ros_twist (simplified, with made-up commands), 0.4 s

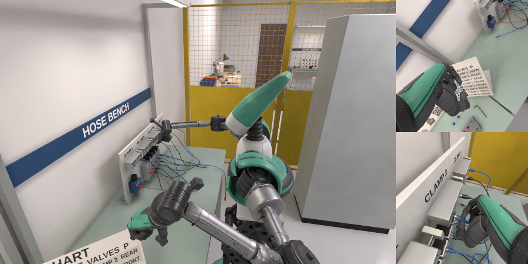R 600 -384 219, 47 0 -88, -8 -100 -5, 0, tips 18 36 105, 19 56 107, 7 45 63, -10 43 56, -22 42 51. L 290 480 381, 0 0 -100, -90 43 0, 10, tips 18 -29 106, 18 -65 107, 6 -43 74, -10 -40 65, -21 -39 59. Base. Camera 85 887 886, 18 -90 -40, -98 -19 -1

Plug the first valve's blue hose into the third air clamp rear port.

right_twist: {linear: {x: 0.014, y: -0.002, z: 0.007}, angular: {x: 0.00, y: 0.00, z: 0.00}}
right_gripper: {position: 0.000}
right_thumb: {thumb_x: 0.000, thumb_y: 0.000, thumb_z: 0.000}
right_index: {index_x: 0.000, index_y: 0.000, index_z: 0.000}
right_middle: {middle_x: 0.000, middle_y: 0.000, middle_z: 0.000}
right_ring: {ring_x: 0.000, ring_y: 0.000, ring_z: 0.000}
right_little: {little_x: 0.000, little_y: 0.000, little_z: 0.000}
left_twist: {linear: {x: 0.000, y: 0.000, z: 0.000}, angular: {x: 0.00, y: 0.00, z: 0.00}}
left_gripper: {position: 0.010}
left_thumb: {thumb_x: 0.000, thumb_y: 0.000, thumb_z: 0.000}
left_index: {index_x: 0.000, index_y: 0.000, index_z: 0.000}
left_middle: {middle_x: 0.000, middle_y: 0.000, middle_z: 0.000}
left_ring: {ring_x: 0.000, ring_y: 0.000, ring_z: 0.000}
left_little: {little_x: 0.000, little_y: 0.000, little_z: 0.000}
cmd_vel: {linear: {x: 0.000, y: 0.000}, angular: {z: 0.000}}
